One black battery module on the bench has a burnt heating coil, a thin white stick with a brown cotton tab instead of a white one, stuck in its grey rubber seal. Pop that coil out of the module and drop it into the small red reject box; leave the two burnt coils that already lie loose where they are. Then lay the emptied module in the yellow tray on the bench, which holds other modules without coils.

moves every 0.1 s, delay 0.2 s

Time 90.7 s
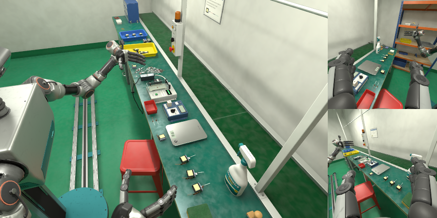C542 R489632313541507591591501459126t500425645i523574647m500574647r477574647e422699252 L453632494563507423423498436126t500576645i523426647m500426647r477426647e366682499

hold
Li500498499r500498499
Li500490495r500490495
Li500486493r500486493
Li500480489r500480489
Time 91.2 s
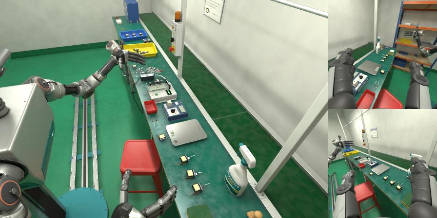C542 R489632313541507591591501459126t500425645i523574647m500574647r477574647e422699252 L453632494563507423423498436126t500576645i523423645m500426647r477423645e366682499

Li500485491r500485491
Li500487491r500487491
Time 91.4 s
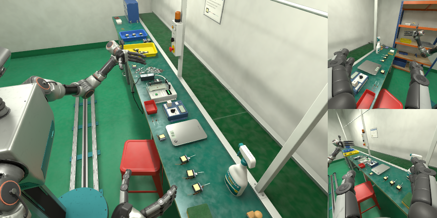C542 R489632313541507591591501459126t500425645i523574647m500574647r477574647e422699252 L453632494563507423423498436126t500576645i523415641m500426647r477415641e366682499

Li500491493r500491493
hold
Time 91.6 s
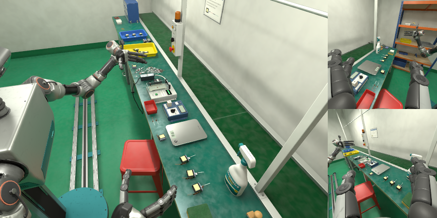C542 R489632313541507591591501459126t500425645i523574647m500574647r477574647e422699252 L453632494563507423423498436126t500576645i523403634m500426647r477403634e366682499

Lt500499500m500501500
R502503502499501501500t500506500i500494500m500494500r500494500 Lt500494500m500506500
